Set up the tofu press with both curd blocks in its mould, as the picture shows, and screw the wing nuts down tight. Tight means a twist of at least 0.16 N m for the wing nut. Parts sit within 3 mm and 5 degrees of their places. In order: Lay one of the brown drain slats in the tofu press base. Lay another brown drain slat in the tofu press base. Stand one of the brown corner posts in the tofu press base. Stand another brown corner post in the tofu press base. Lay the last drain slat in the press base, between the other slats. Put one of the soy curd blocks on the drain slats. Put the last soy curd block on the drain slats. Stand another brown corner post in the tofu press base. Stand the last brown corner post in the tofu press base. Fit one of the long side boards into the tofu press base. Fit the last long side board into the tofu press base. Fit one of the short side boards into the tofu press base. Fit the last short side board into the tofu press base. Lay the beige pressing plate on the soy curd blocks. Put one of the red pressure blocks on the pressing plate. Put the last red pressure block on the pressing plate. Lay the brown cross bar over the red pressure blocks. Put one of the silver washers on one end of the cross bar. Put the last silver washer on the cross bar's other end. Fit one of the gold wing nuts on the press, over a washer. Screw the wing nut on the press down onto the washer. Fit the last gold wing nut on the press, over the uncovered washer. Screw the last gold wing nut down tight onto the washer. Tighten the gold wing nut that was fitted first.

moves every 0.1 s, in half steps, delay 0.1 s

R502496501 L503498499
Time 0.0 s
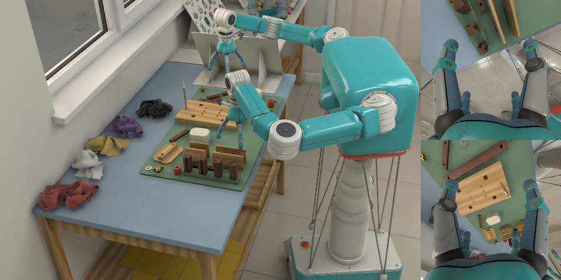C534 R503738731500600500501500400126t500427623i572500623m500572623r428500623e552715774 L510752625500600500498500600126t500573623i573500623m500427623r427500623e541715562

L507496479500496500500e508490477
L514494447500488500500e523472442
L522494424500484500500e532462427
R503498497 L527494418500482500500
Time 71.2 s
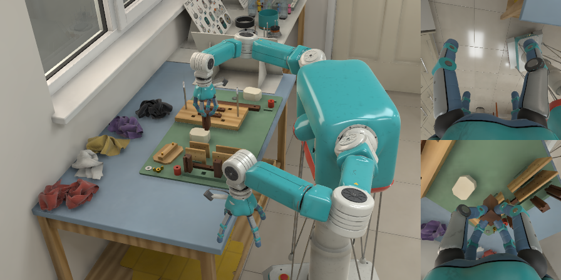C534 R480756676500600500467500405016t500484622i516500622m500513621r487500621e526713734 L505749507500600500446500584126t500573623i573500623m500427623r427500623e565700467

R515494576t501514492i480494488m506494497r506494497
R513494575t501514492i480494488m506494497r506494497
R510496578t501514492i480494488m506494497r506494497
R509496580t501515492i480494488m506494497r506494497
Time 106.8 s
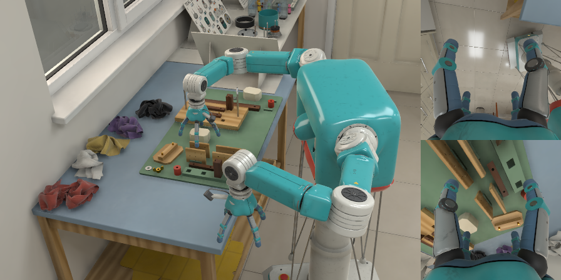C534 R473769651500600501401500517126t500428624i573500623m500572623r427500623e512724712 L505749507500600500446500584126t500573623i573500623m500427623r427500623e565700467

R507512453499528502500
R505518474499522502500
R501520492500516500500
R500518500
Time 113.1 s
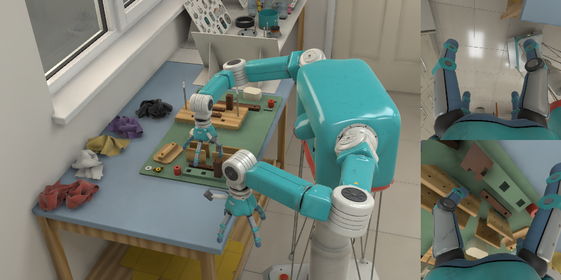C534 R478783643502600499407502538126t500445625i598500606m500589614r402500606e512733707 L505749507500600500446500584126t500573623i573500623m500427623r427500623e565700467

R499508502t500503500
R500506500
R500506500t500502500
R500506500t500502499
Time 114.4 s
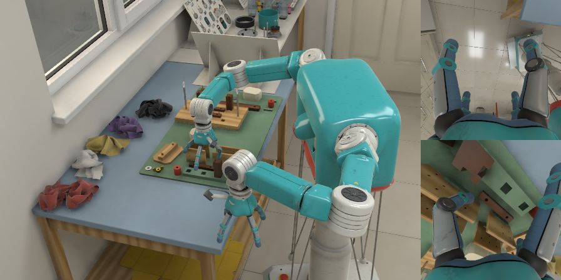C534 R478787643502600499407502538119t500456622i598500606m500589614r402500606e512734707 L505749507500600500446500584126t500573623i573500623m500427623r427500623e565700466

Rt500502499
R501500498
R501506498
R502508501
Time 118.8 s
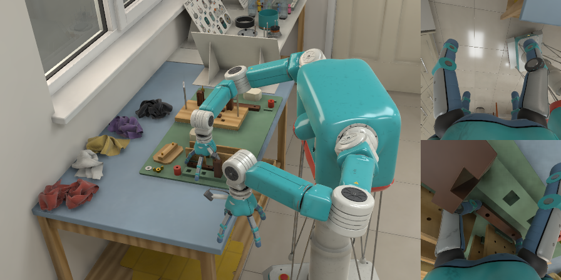C534 R478799643502600499407502538102t500471623i598500606m500586615r402500606e514740706 L505749507500600500446500584126t500573623i573500623m500427623r427500623e565700466

Rt500495500m500499500
R499500502t500488501
Rt500487502m500499501
Rt500484502
Rt500483502
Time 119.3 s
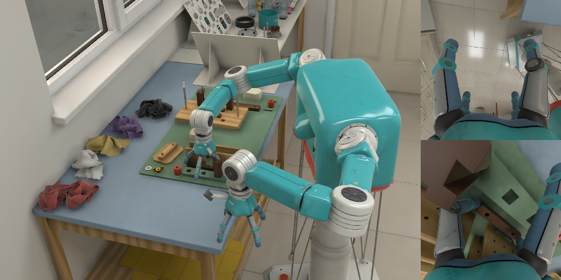C534 R477799643502600499407502538108t500465623i598500606m500586615r402500606e513740706 L505749507500600500446500584126t500573623i573500623m500427623r427500623e565700466

Rt500484501
Rt500487500
Rt500491499
Rt500493499
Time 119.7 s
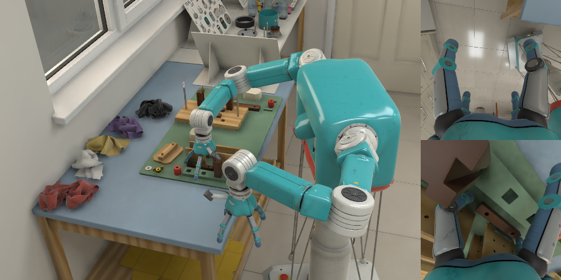C534 R477799643502600499407502538121t500452624i598500606m500586616r402500606e514740706 L505749507500600500446500584126t500573623i573500623m500427623r427500623e565700466

Rt500493499
Rt500493500
Rt500493499
Rt500493499
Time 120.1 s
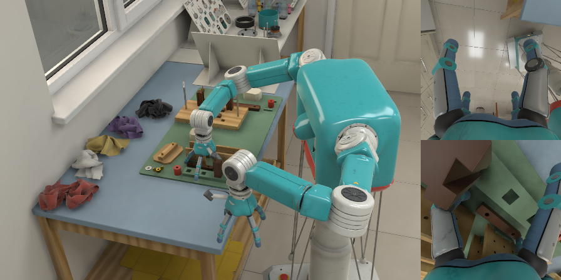C534 R478799643502600499407502538126t500446623i598500606m500586616r402500606e514740706 L505749507500600500446500584126t500573623i573500623m500427623r427500623e565700466

Rt500493499
Rt500494499m500495503
Rt500494499m500492505
Rt500496499
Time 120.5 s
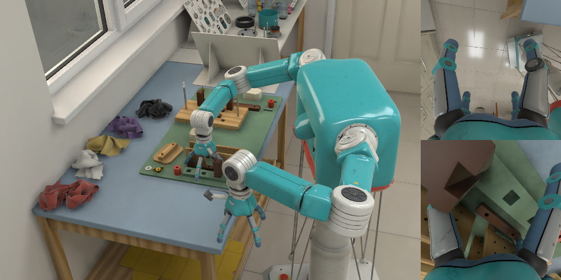C534 R478799643502600499407502538126t500438622i598500606m500585617r402500606e514741706 L505749507500600500446500584126t500573623i573500623m500427623r427500623e565700467

Rm500492504
Rm500495502
Rm500495502
Rm500494503
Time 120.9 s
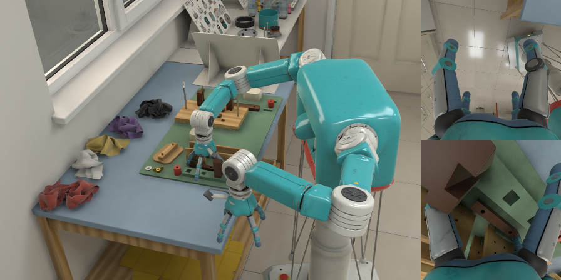C534 R478799643502600499407502538126t500435621i598500606m500578621r402500606e514741706 L505749507500600500446500584126t500573623i573500623m500427623r427500623e565700467

Rm500492503
Rm500492503
hold
hold
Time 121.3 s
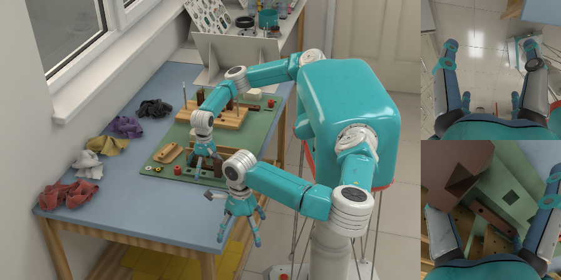C534 R478799643501600499407502538126t500435621i598500606m500574622r402500606e514741706 L505749507500600500446500584126t500573623i573500623m500427623r427500623e565700467

hold
hold
hold
hold
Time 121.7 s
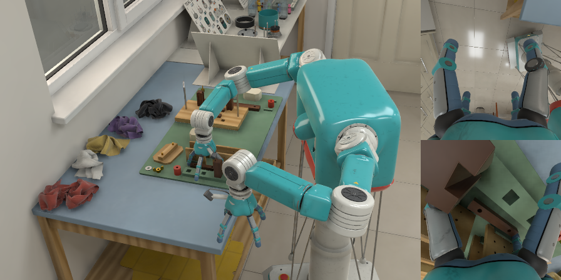C534 R478799643501600499407502538125t500435621i598500606m500574622r402500606e514741706 L505749507500600500446500584126t500573623i573500623m500427623r427500623e565700466

R503494499
R503494499500500500500
R500492500502500501500
R500492500501500503500
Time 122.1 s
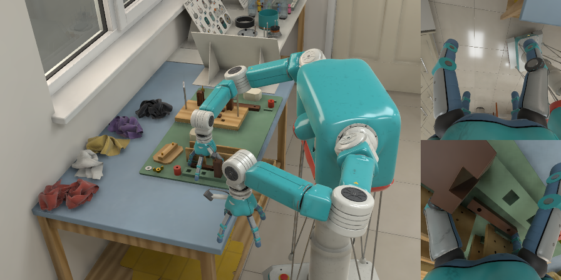C534 R478799643501600500407501538123t500435621i598500606m500571623r402500606e513740706 L505749507500600500446500584126t500573623i573500623m500427623r427500623e565700466

Rm500497501
hold
hold
hold
hold
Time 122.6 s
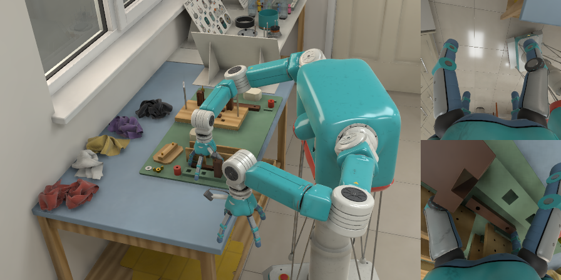C534 R478798643500600499407500538121t500434621i598500606m500569624r402500606e513740706 L505749507500600500446500584126t500573623i573500623m500427623r427500623e565700467

Rt500498501i499500501m500501500r501500501
Rt500495502m500503500
R502496501t500494502i498500502m500504499r502500502
Rt500495501
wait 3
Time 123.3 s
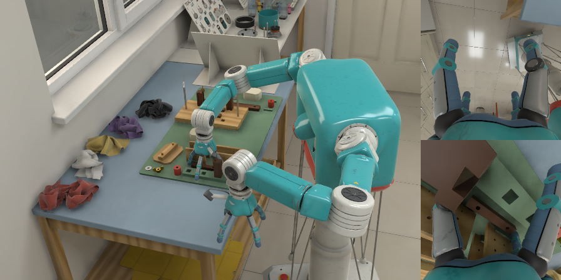C534 R478798643500600499407500538126t500427623i596500608m500572623r404500608e513740706 L505749507500600500446500584126t500573623i573500623m500427623r427500623e565700467

hold
Rt500509500m500492500
Rt500512500m500488500
Rt500511500m500489500
Rt500508499m500490499
Rt500507500m500490500
